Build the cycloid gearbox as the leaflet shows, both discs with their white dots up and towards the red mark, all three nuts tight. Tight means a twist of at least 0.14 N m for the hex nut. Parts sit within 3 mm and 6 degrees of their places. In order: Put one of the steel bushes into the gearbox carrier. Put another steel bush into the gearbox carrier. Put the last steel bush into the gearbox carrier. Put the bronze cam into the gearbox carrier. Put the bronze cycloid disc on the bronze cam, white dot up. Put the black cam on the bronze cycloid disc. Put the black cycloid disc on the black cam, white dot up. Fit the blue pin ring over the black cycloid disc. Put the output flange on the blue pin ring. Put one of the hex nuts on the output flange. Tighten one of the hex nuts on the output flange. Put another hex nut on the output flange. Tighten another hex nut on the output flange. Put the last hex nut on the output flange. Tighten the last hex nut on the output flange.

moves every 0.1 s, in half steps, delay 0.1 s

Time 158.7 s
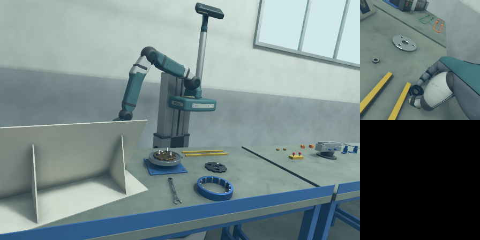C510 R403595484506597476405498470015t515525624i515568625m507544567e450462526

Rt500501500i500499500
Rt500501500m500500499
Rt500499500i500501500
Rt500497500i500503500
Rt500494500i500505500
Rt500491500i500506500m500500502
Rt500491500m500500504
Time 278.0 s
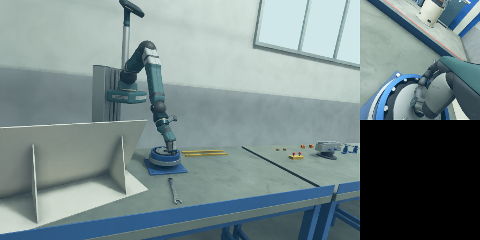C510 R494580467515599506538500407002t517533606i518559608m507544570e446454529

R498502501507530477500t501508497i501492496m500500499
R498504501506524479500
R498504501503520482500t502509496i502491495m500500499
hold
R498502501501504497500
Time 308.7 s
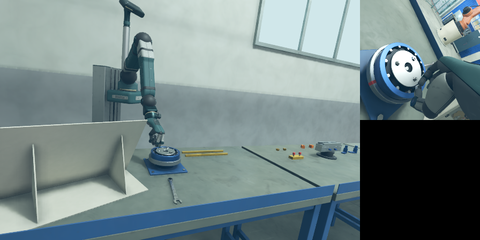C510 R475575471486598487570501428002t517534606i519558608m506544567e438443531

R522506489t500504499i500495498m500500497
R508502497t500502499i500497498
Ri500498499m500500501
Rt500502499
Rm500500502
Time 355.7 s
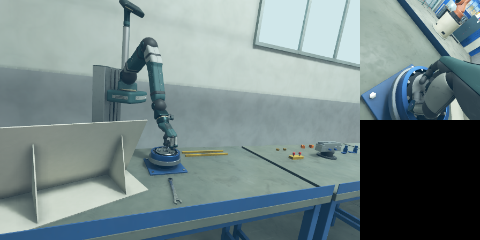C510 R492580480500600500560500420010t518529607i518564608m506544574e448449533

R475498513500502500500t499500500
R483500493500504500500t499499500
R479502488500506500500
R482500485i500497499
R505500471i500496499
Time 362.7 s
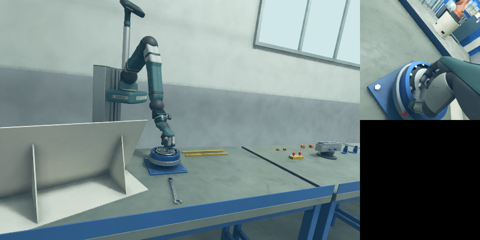C510 R487580482500600499559500419010t518530606i518567608m506544574e446447533

R525500467500500500500
R526502489500498500500i500499500
R520498508497496499500t501501500
R524498509497494499500i500501500
R520500510t505502499
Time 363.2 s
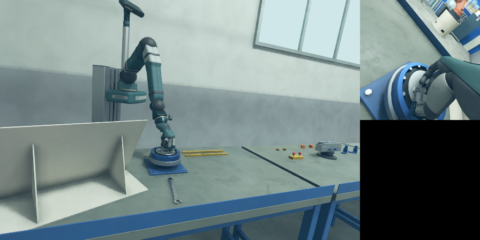C510 R489580479500600500559500419010t514528607i518564608m506544574e447449532

R498500526500498500500t504503498
R473500532
R472498511500502500500t500501500
R480500492500504500500t499500500
R479500486502506499500i499498500
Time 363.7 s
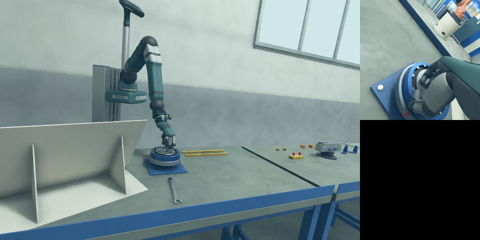C510 R489580484500600499560500420009t519530606i518566608m506544574e447447534

R477500480502506499500
R499500466i500496499
R525500467i500496499
R528502489500498500500i500499500
R521500508500496500500t501501500
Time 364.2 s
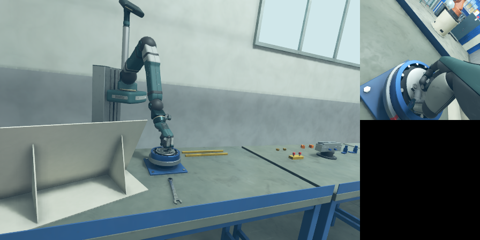C510 R488580478500600500557501418010t516529606i518564608m506544574e446449532

R524498509500496500500i500501500
R521500512498496501500t505502499
R496500527
R472500530500500500500
R472498511500504500500t499500500
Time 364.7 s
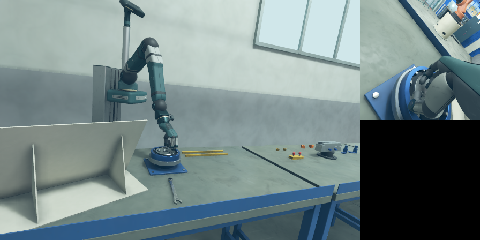C510 R491580482500600500560500420009t518530606i518564608m506544574e448448534

R480500492500504500500
R477502487500506500500
R477500480
R502500468i500496499
R525500467i500496499
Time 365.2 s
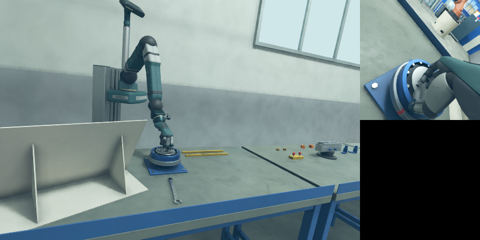C510 R486580481500600500558500418010t518530606i518566608m506544574e445447533

R526502489500498500500i500499500
R520500508500496500500
R522498510500496500500t504502499
R521498512500496500500
R499500528t505503498
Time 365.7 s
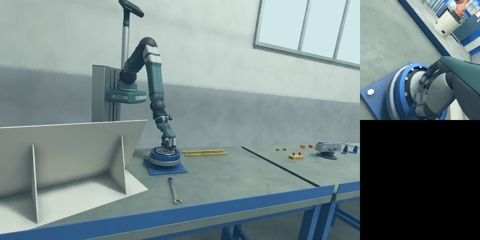C510 R490580479500600500559501419010t514528607i518564608m506544574e447449533

R475500533t502503498
R472498511500502500500t500501500
R480500490500504500500t499500500
R476502485500506500500
R476502478502506499500t499499500
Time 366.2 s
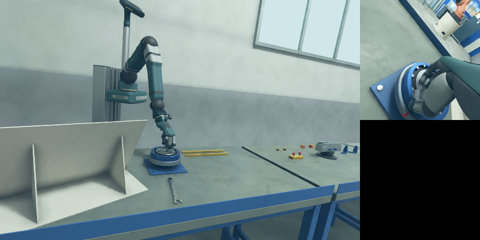C510 R489580484500600500560500420008t519531606i518565608m506544574e447447534

R497500467502504499500
R523500467i500497499
R528502491500498500500i500499500
R523498505497496499500
R523500505497496499500t502503499
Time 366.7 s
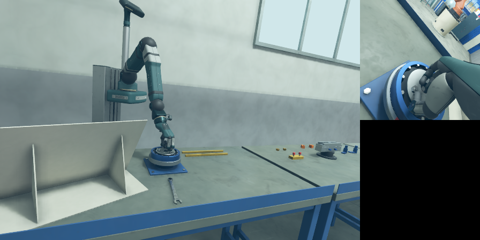C510 R489580478500600501558501418011t515528607i518564608m506544574e446449532

R518500509500496500500t503503499
R498500526t503504498
R477500531
R475500513500502500500t500501500
R480500492500504500500t499499500
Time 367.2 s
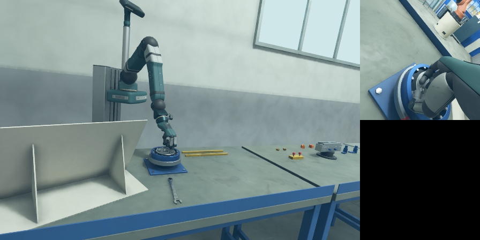C510 R489580484500600500560500420008t518531606i518564608m506544574e447447534

R477502487500506500500
R477500480i499498499
R497500467502504499500
R522500465
R526502489500498500500
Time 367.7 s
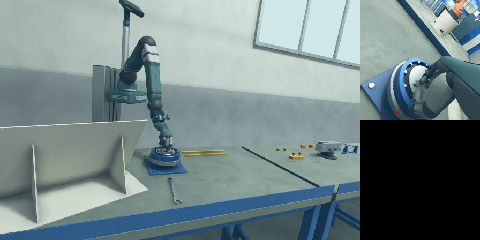C510 R486580480500600500558500418009t518530606i517565608m506544574e445448532

R516500510498496501500t501501500
R503500516
R499498515t506502499
R497500509500500500500t504502499
R496500501t501501499
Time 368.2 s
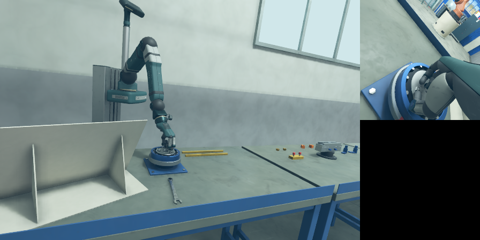C510 R489580480500600500559500419009t517529607i518564608m506544574e446448533

Rt499500500
hold
R500500506
R499500522500498500500
R496500525
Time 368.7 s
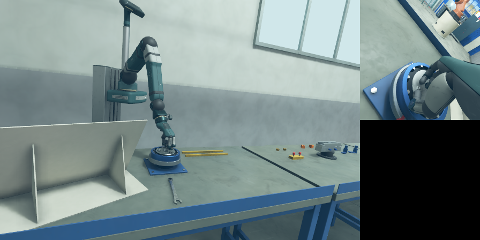C510 R489580481500600500559500419008t518530606i518564608m506544574e447448533

R492500507
R487500492500504500500
R477500489
R479500486500504500500
R503502472i501495499
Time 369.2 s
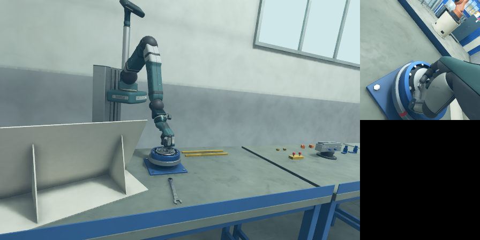C510 R487580482500600500558500419010t518530606i517567608m506544574e446447533

R525502467i501496499
R525500485500498500500i500499500
R519498506500496500500i499501500
R525500506500496500500
R521500512500496500500t506503498i500501500
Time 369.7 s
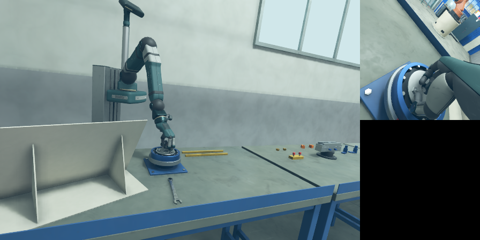C510 R489580478500600500559500419010t512528608i518563608m506544574e446449532

R501500529t508504497
R481502532t508504497
R474500511500504500500t502500500
R478498490t500499501
R476500485500506500500t498499501
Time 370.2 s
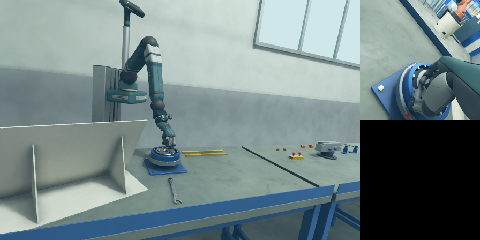C510 R489580484500600500560500420008t520531606i518564608m506544574e447447534

R475500477
R492498456
R504498448
R505498471i497503502
R521498506499498498500i499501500
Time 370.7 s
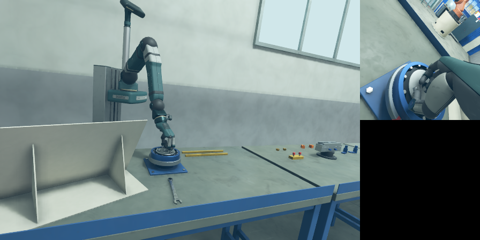C510 R488580477499600500558501419010t518529607i518564607m506544574e446449532

R531502517500496500500
R524502522500496500500
R502502537500496500500t509501499
R485504545t513501499
R478502518500502500500t509500499
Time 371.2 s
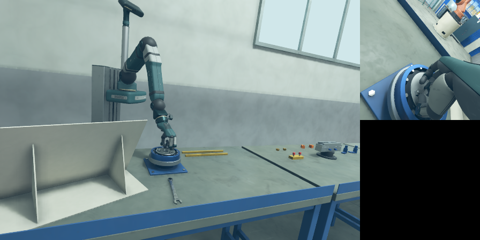C510 R490580481500600500560500420009t511530607i518565608m506544574e447448534

R474500485500506500500t503500500
R472500478500506500500t500500501
R478500478500506500500
R492500458502506499500i499501502
R502500449
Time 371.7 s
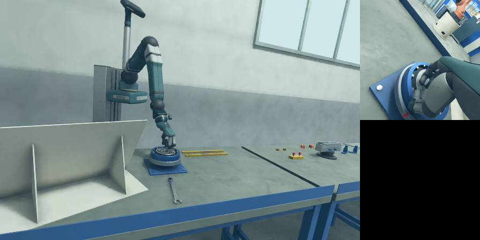C510 R489580484499600499559500420008t518530607i519563606m506544574e446447533

R506500473501502497500i498502502
R523498507499498498500
R532500521500494500500i500501500
R525502517t505499500
R501502516t508499499
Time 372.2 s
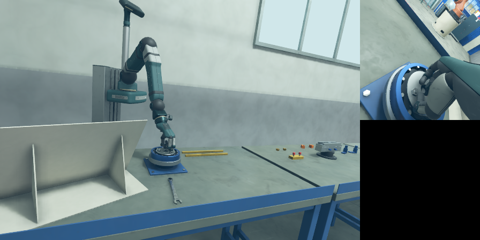C510 R490579478500600500559500419008t508531607i517564608m506544574e446449532

R487502519500502500500t512500499
R490502514t514500499
Rt509500500
R491502492t502500501
R494500494t498500501
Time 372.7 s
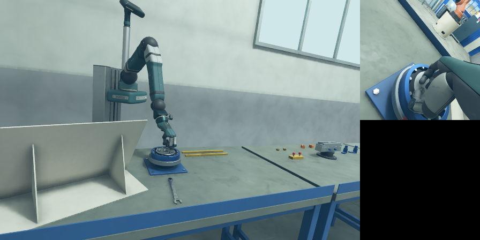C510 R490580482500600500559500419009t520530606i518564608m506544574e447448533

R497500499500502500500
hold
R497500499500500500500
R499500498497492503500
R502500499489478512500
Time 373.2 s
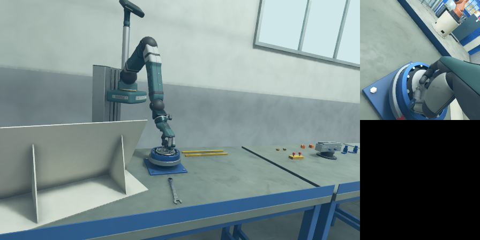C510 R489580480500600500558500419009t518530607i518564608m506544574e446448533

R503502503487470517500
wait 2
R500500500500500500500
hold
Rt500505500i500495500
hold
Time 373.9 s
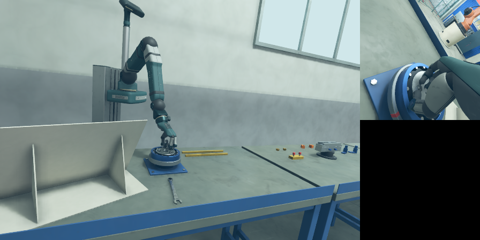C510 R489580480492599492570500429009t518530607i518564608m506544574e447448533

Ri501495500
Rt500497499i501495500
Ri501495500
R500502500t500500499i500499499
Rt501508497i501494496m500500498
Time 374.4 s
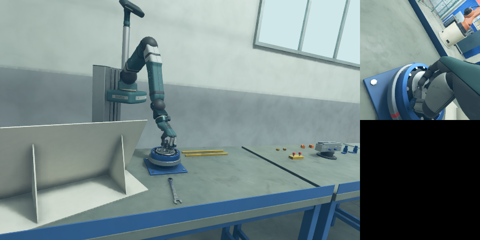C510 R489580480492599492570500429004t518531606i519557608m506544574e447448533

Rt501514494i502489493m500500497
R498500501501504497500t502515493i503486491m500500497
R498502501506514494500i503484491m500500497
R498502501511524488500t502515492i503484490m500500497
R497502499513530483500m500500497
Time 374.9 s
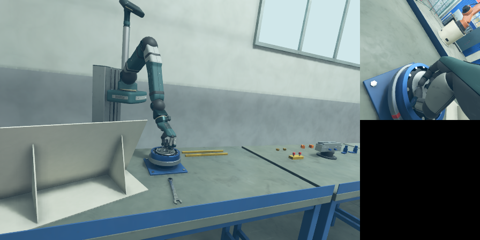C510 R489580480494600495567500426001t517534606i518558608m506544571e447448533

R496504499515534480500m500500497
R496504499513538477500
R496504499513538477500m500500497
R494504500511536477500
R494504500509532476500m500500497
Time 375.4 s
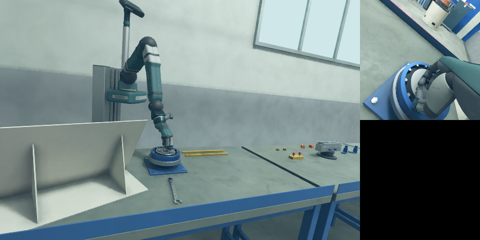C510 R489580481514599506541500409002t514534606i519558608m506544566e446448532

R494506500506528479500
R494506500505520484500
Rt507515491m500501499
hold
R496504499502502499500
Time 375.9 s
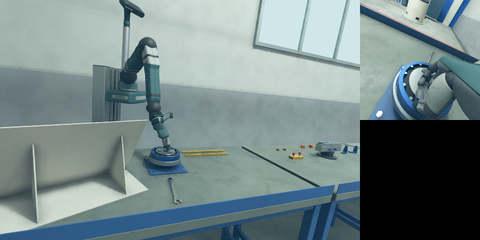C510 R490579481531595506521499402002t514534606i519558609m506544563e446449531

hold
hold
R500500500500500500500
hold
hold
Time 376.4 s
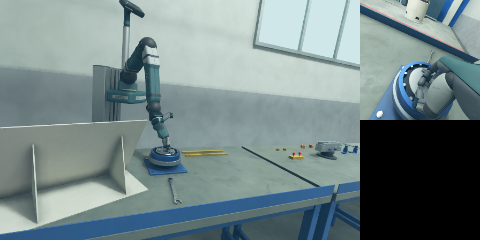C510 R490579481531595506521500402002t514534606i519558609m506545563e446449532

hold
R497500499t505511494i502488493
R496502499t501503498i500496498
R495504497t499499500i499501500
Rt499496500i499504500
R496504499t499494502i499505500
Ri500504500
Rt499497500
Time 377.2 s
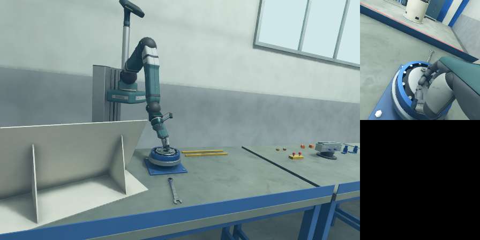C510 R489580481531595506521500402007t515531606i518562609m506545563e445449531

Rt499497500
hold
Rt500497500
R500500500
Rt500498501
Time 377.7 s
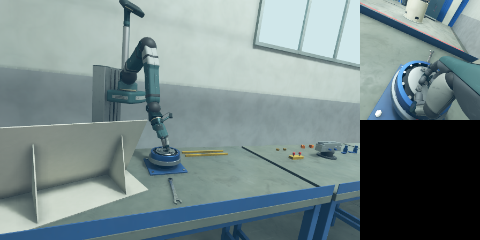C510 R489580481531595506521500402011t514528606i519564608m506545563e445449531

R500500500499496504500t503501501i499500499m500499512
R502500499492474520500t503501500i499498498m500499511
R504500499486454534500t503502500m500500505
R504500499484446539500t501502500i500501500m500500502
R504500501485452532500m500500502
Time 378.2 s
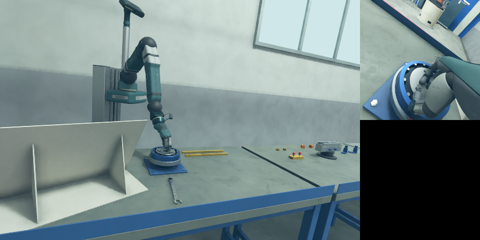C510 R489580481512599504543499410009t517529606i518562607m506544572e446448532

R503500501492472520500
hold
hold
R500496500t500498500i499502500
R497478499t499488500i498515500
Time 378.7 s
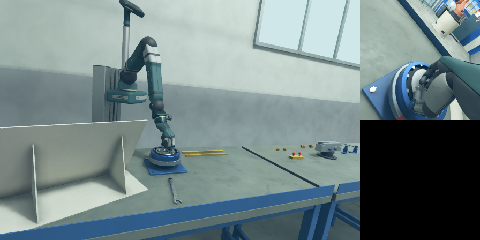C510 R489580480500600500559500419009t517530606i518564607m506543574e446448533

R494454494500502500500t498489501i498513500
R482428485500506500500t499491501i499508500
R471408476500508500500t500496500
R465400470500510500500
R463406470500510500500
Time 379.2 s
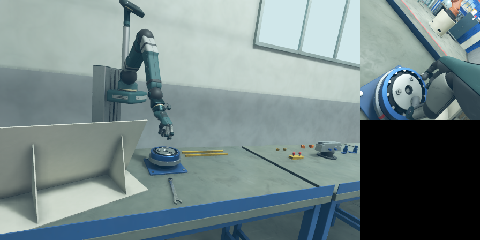C510 R484562476500600500555500416027t516517607i516577608m506544574e440437537

R471428476
R480454484501504502500
R491478491
R496492495
hold
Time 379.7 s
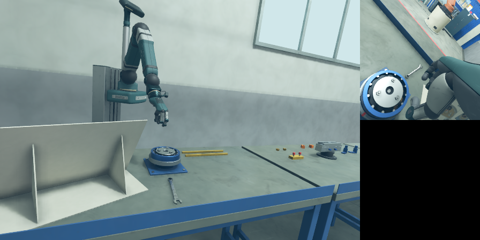C510 R479548472500600500551500414028t516517607i516577608m506544574e432428543

hold
hold
hold
hold
hold
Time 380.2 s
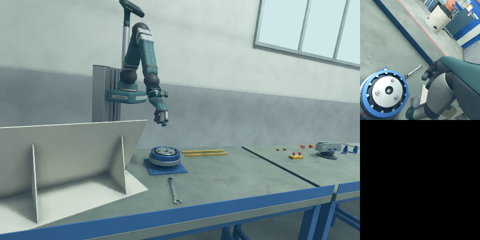C510 R478548472500600500551500414028t516517607i516577608m506544574e432428543

hold
hold
hold
hold
hold
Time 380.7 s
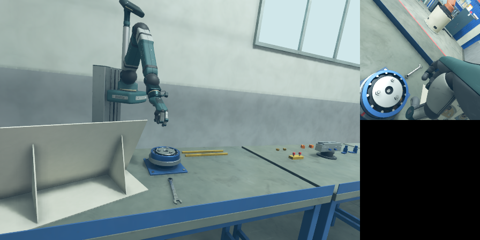C510 R478548472500600500551500414028t516517607i516577608m506544574e432428543

done
